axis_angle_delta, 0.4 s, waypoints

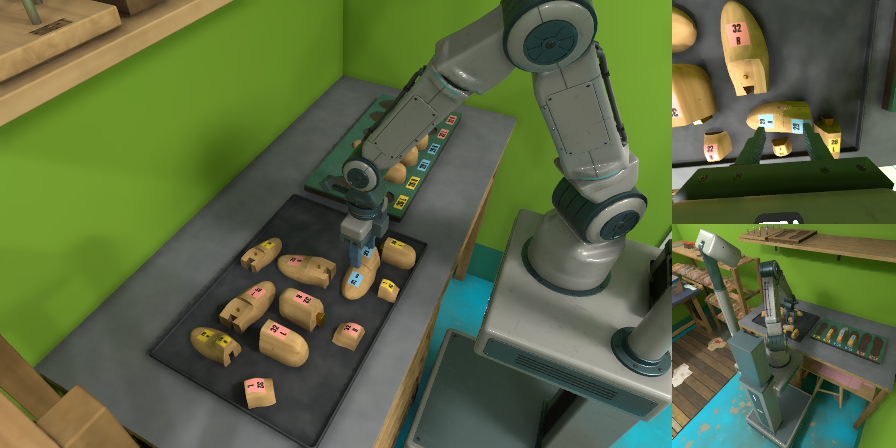R 436 132 82, -1 0 -100, -7 -100 0, 53. Base. Camera 202 727 802, 31 -63 -71, -90 -44 0

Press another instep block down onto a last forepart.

position: 0.1 0.4 -1.1
base: 0.0 0.0 0.0
